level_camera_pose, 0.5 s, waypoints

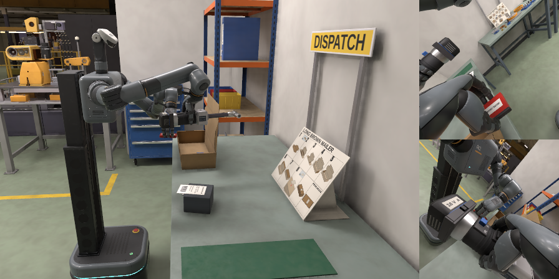R -93 355 1358, 0 100 0, -36 0 93, 43, tips 17 20 123, 27 79 124, 6 80 125, -16 88 121. L -224 478 1535, 0 100 -1, 0 1 100, 40, tips 17 -15 124, 26 -72 125, 6 -72 125, -15 -72 120. Base. Camera 1522, 0 31 95, 100 -1 0
R477589589500600500464500593043t500500500i500500500m500500500r500500500 L444619634500600499500501600040t500500500i500500500m500500500r500500500 B500500500

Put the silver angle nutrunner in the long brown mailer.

R476587590500600501462499593028t502530491i499483497m500489498r500495500 L444619634500600499501501600025t501482497i500509498m500505499r500502499 B500500502
